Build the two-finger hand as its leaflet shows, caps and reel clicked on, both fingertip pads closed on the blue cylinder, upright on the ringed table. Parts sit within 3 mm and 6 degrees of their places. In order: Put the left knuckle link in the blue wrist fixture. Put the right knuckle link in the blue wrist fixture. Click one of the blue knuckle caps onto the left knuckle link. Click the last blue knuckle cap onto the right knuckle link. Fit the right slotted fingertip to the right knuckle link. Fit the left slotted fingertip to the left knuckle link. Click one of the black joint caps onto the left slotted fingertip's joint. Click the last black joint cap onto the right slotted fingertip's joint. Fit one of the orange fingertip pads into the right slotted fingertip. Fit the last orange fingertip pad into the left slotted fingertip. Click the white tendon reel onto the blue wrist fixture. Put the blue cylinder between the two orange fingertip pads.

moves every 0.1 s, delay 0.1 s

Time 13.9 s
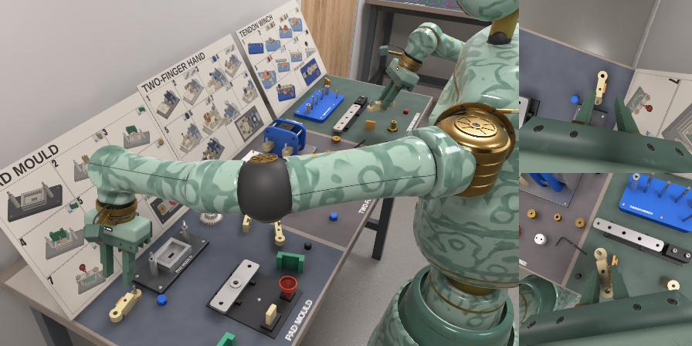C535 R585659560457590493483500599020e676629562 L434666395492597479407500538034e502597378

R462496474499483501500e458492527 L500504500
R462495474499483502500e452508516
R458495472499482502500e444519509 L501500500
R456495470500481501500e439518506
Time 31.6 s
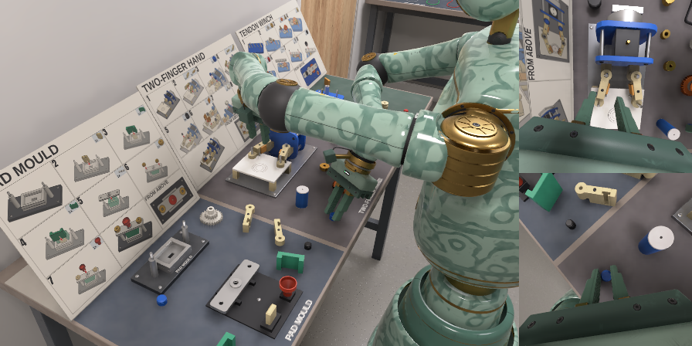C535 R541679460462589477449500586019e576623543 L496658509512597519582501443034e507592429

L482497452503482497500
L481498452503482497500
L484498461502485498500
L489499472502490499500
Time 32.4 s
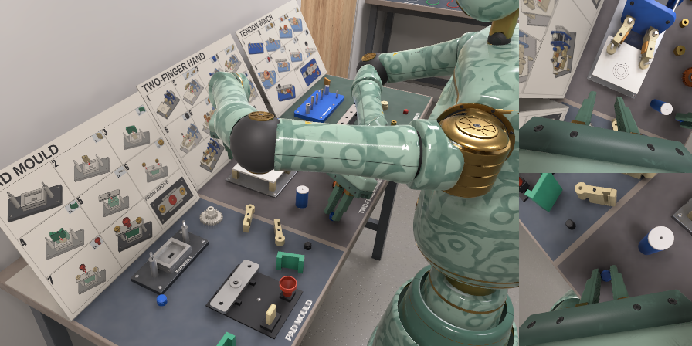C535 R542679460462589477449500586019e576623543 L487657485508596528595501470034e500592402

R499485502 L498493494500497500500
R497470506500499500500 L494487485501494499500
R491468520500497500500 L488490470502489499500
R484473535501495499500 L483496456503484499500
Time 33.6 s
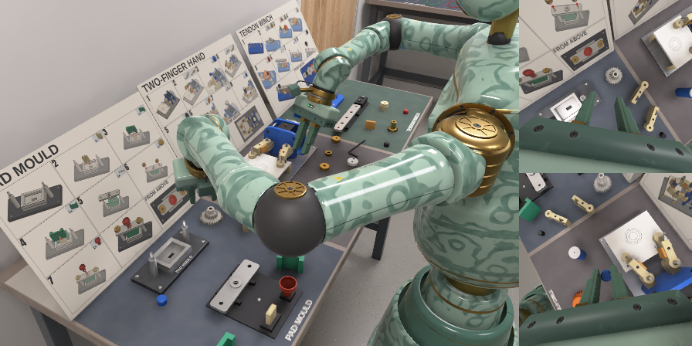C535 R522655501468590470433500574019e593603568 L467653436486591538595501532034e513594353

R484496535500495501500 L478500447503481502500
R489507524501497501500 L479500449503481502500
R494514513 L481500453503481502500
R499516504 L483503458503482502500
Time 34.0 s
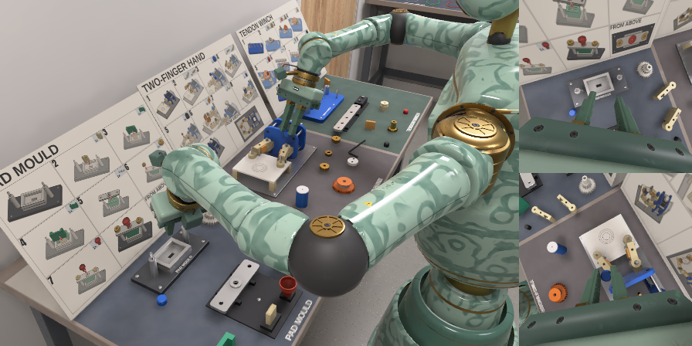C535 R515654515469590469428500570019e595603569 L458653413473589537581500558034e523596341

R501512500500500500500 L486511465502486502500
R501506500 L488520471501491502500
L492528481500495501500
L497531491
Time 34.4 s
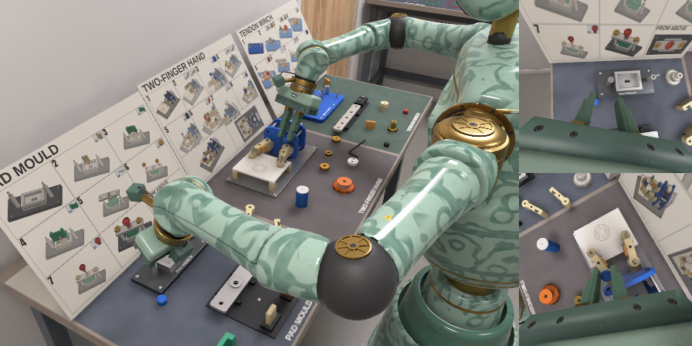C535 R516659515469590468428500570019e595605569 L452661398464587533569500573034e527597338

L500528496e495501504
L501520499
L501511500
L501506499
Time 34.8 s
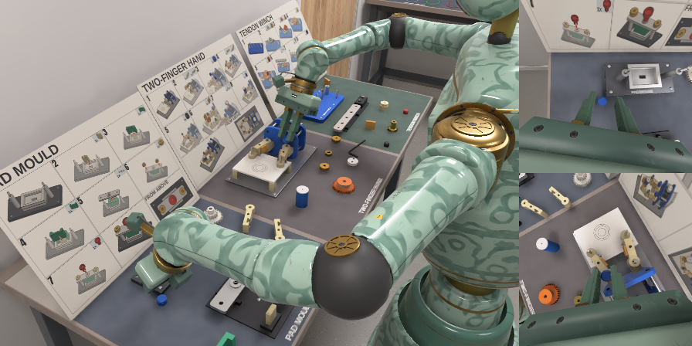C535 R516659515469590468428500570019e595605568 L452670397464587533569501573034e525598340

L500501500
hold
hold
R500501500
R500504501
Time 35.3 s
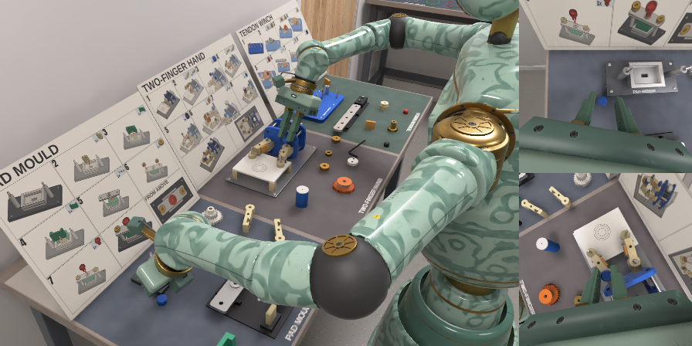C535 R515659515469590468428500570019e595605568 L452671397464587533569501573034e525598340

R500506501
R501506500
R501506499
R501507500
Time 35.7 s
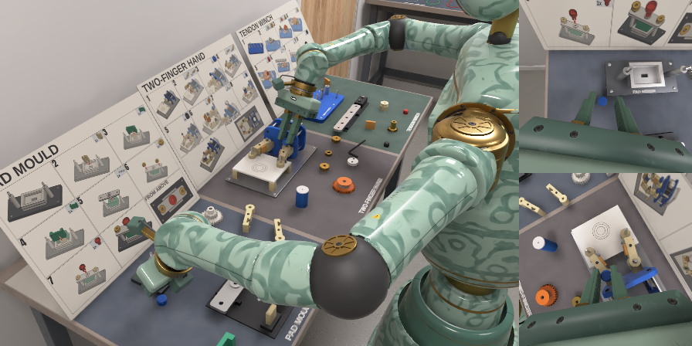C535 R515662515469590468428500570019e596607568 L452671397464587533569501573034e525598340

R500507500
R501507500
R501508500
hold
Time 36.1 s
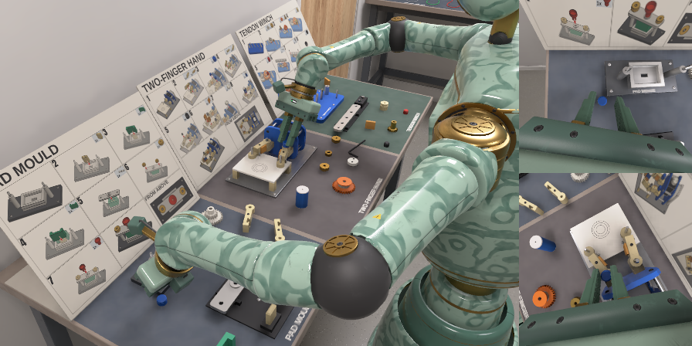C535 R515663516468589468428499570019e596607568 L452671397464587533569501573034e525598340

hold
hold
R501505500 L499509500501500500500
R501504500501500499515 L498517500502500500500
R500503500501500499510 L498518500
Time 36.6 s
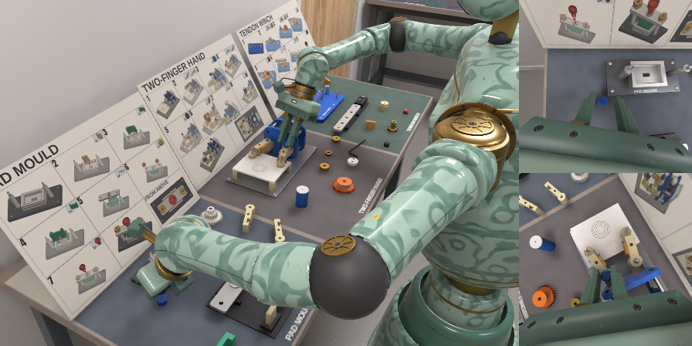C535 R515664515469590469428499569032e596608568 L451676397464587534569499573034e524599341

R500501499 L499514500
L501509500
R501497500 L501506500
R502487501
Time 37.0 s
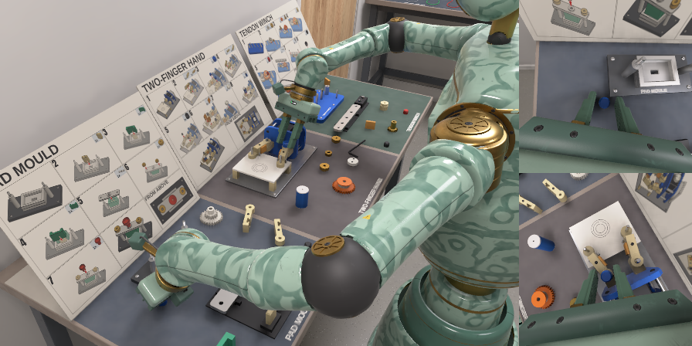C535 R515664515469590469428499570029e595607568 L451680397464587534569500573034e523600342

R506477503500499501500 L500500500500500500466
R519477511499496501504 L501499499
R533482518499493500500
R540486522499492500497
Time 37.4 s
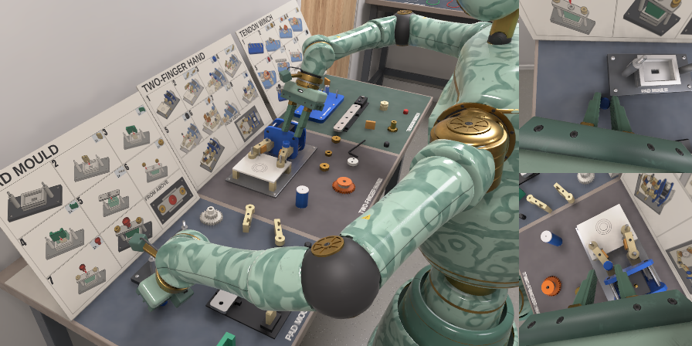C535 R524655520470589467424499565033e604603573 L451680397464587535569499573019e523600342

R541488523499492500500
R541488523499492499500
R540488522499492499500
R537489520499493499500
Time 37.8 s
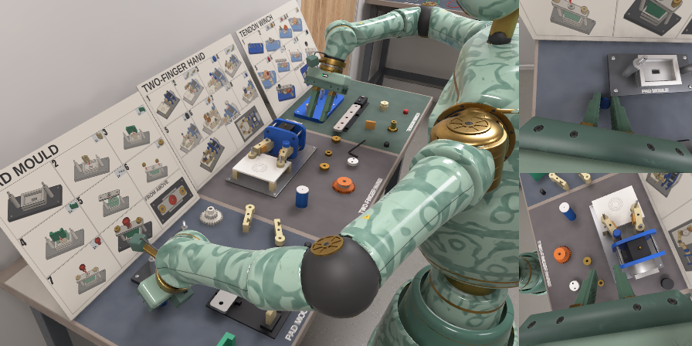C535 R541650530474589463417499556030e622600580 L451680397464587534569499573019e523600342

R532491518499494500500
R526492514499495500500
R521494511500496499500
R514496508500497499500
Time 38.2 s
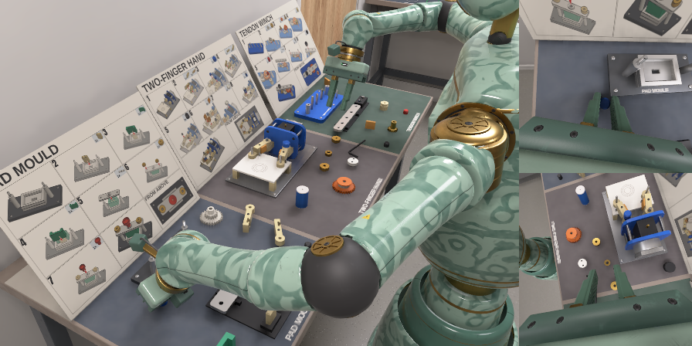C535 R554646537477589460413500550030e635598581 L451680397464587534569500573019e523600342

R509498505
hold
hold
hold
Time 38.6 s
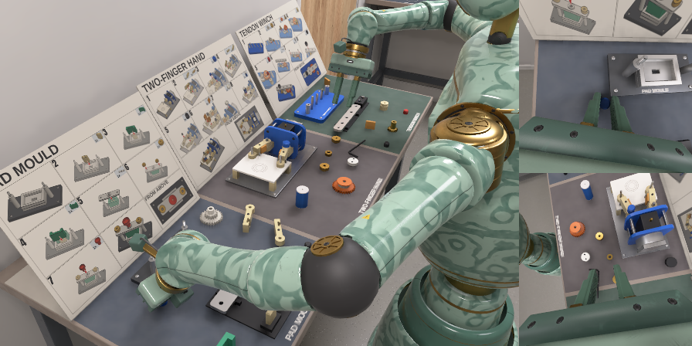C535 R555646538478589460413500549030e637597581 L451680397464587534569500573019e523600342

R501499500
R501499500 L500497500
L501484500
L501468501
L502455504
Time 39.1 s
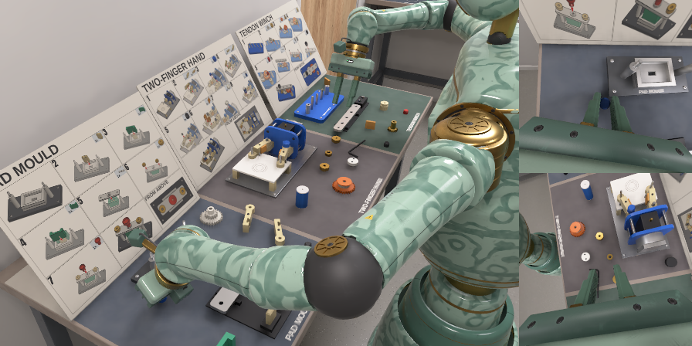C535 R555645538478589460413500549030e637597581 L451673397464587534569500573019e525599340

L503448508
L506448516
L510452524
L513461531500502500500
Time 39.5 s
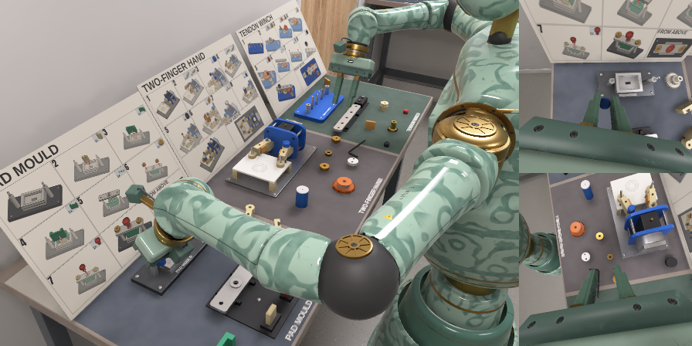C535 R555645538478589460413500549030e637597581 L454652404464587535569500573019e527595338

L515470537500506500500
L516480537500512500500
L515488534500517500500
L517494537500519500500e485494516
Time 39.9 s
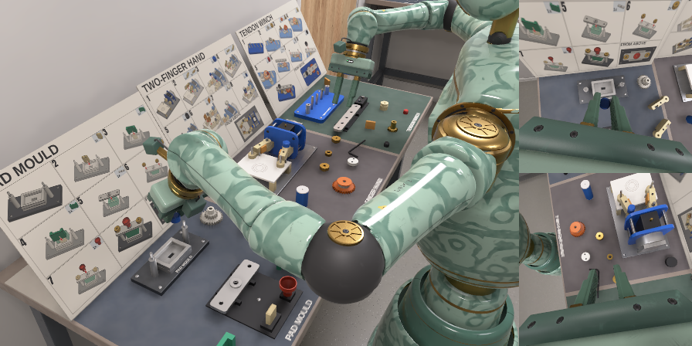C535 R555646538478589460413500549030e637597581 L460642420470587540580500560019e522593343

L519497543500519499500
L521500547500517500500
L522504550501516500500
L523505552501516500500
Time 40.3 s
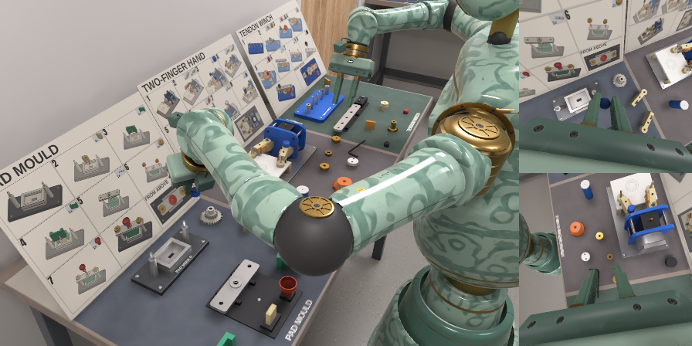C535 R555645538478589460413500549030e637597581 L469642441482587546593500537019e514592353

L523505551500516500500
L523505552500515500500e481498536
L523505551501515500500e483498538
L523504551501515500500
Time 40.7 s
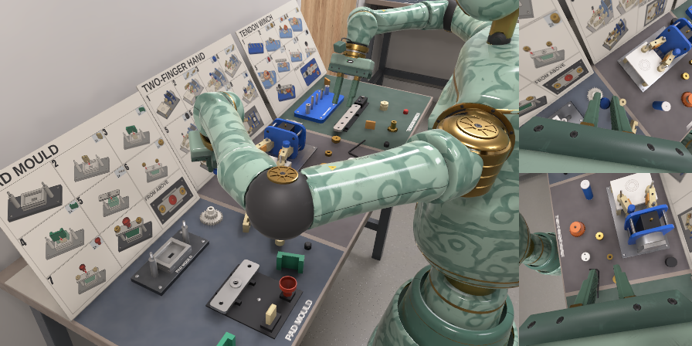C535 R555646538478589460413500549030e637597581 L478645464494587549599500514019e505592369

L522504550501515500500
L523506551500515500500
L523505550500515500500
L523505551501515500500
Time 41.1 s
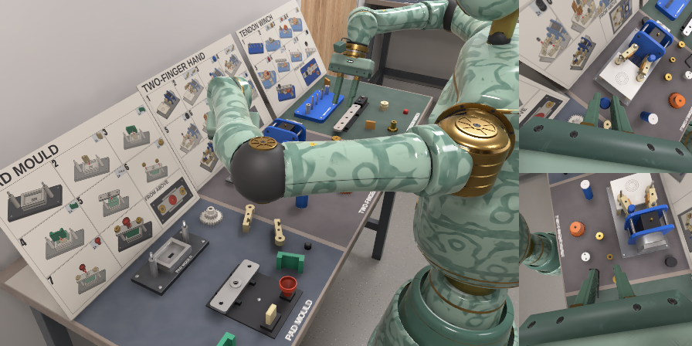C535 R555646538478589460413500549030e637597581 L489648489507587549599499487019e500593390

L522505550501515501500
L523505551501515500500
L523505550500515500500
L521504548500515501500
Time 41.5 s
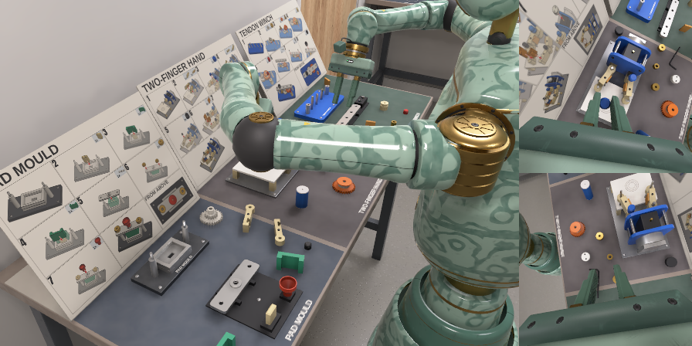C535 R555646538478589460413500549030e637597581 L499650512519587546593499464019e501596413

L520505545501514501500
L515511533501509500500
L509516520501505500500
L502518507
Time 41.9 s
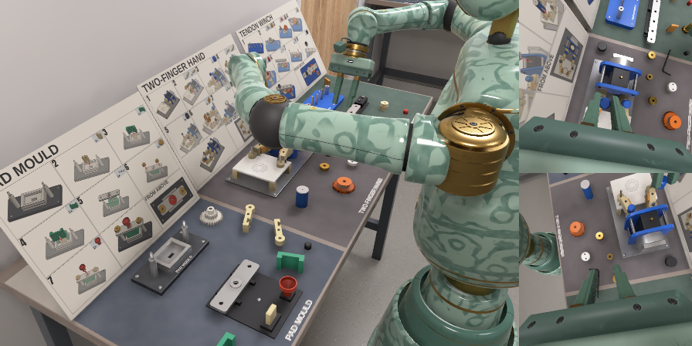C535 R555646538478589460413500549030e637597581 L505656524525586544588499453019e507599430

L500517501
L500511500
L500506499
hold
